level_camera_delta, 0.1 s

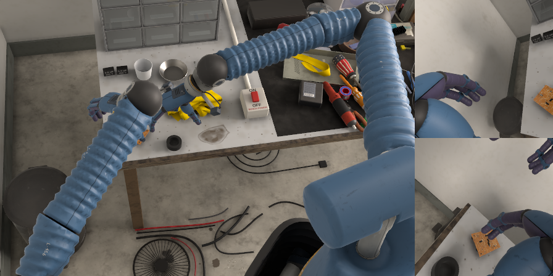R -26 1271 851, -1 100 -2, -99 -1 -16, 116, tips 15 -27 139, 24 111 142, 6 111 142, -9 31 71. L -167 1155 765, 0 100 0, 82 0 -57, 116, tips 15 27 139, 23 -111 142, 6 -111 142, -10 -112 137. Camera 1370, 5 84 53, 100 -5 0

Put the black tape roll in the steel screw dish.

R501501495502498500500t500500500i500500500r500500500 L501500500500500500500
